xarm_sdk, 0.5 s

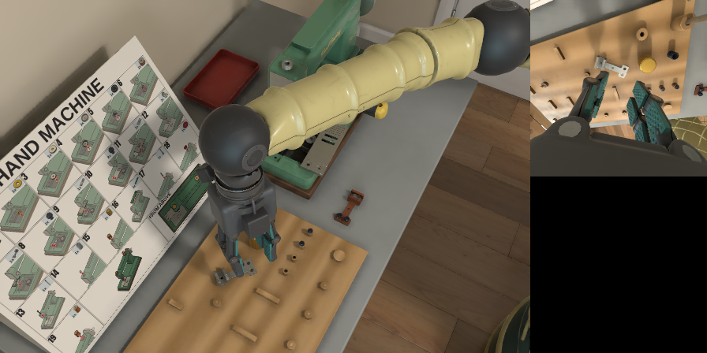R 869 246 88, -9 12 -99, -70 -71 -2, 43. Base. Camera 727 605 840, 17 -54 -82, -96 -29 -1
arm.set_servo_cartesian([869.3, 245.8, 88.2, -178.6, 8.6, -44.2])
arm.set_gripper_position(323)
base.move(0.0, 0.0, 0.0)

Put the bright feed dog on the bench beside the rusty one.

arm.set_servo_cartesian([910.8, 268.3, 76.3, -179.2, 14.7, -47.9])
arm.set_gripper_position(288)
